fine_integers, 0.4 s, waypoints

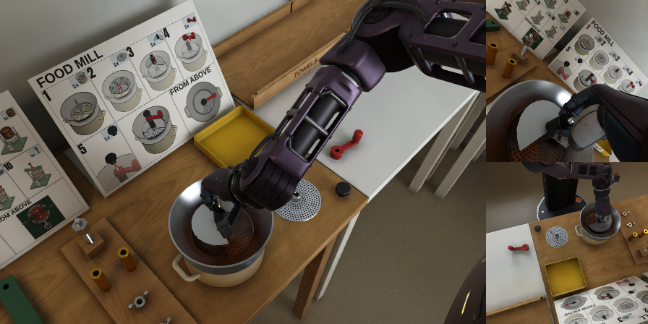R 465 -42 169, 0 -1 -100, 99 -11 0, 17, tips 11 25 104, 20 54 105, 4 53 105, -9 36 47, -18 35 43. Base. Camera 189 223 804, 39 -47 -79, -77 -64 0
46467,-4162,16910,23347,20978,-80,1664,1134,2470,10389,2020,5440,10500,427,5348,10483,-857,3562,4695,-1832,3521,4291,0,0,0

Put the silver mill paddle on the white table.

46542,-4124,17707,23355,20988,-74,118,1649,5572,8885,1694,3743,9798,466,4035,9765,-862,3568,4681,-1781,3441,4342,0,-5,-3
